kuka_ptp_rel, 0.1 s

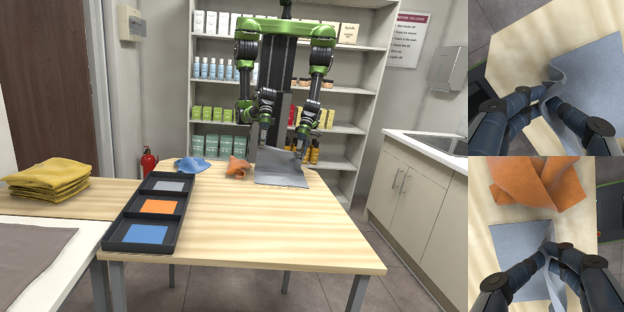R joints -13 8 117 -13 -87 -164, 532 -143 145, 0 -1 -100, -99 12 0, 0, tips 0 -6 146, 12 4 146, -12 5 148. L joints -19 8 110 9 -79 167, 531 50 105, 0 0 -100, 83 -55 -1, 0, tips 0 7 145, 12 -7 146, -12 -6 147. Torso joints 646. Base. Camera 1784 -359 534, -94 7 -34, 4 100 8

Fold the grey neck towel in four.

R: PTP_REL {A1 0.52, A2 0.69, A3 -2.40, A4 0.29, A5 1.75, A6 -0.07}
L: PTP_REL {A1 -0.02, A2 0.80, A3 -1.92, A4 0.03, A5 1.11, A6 -0.17}
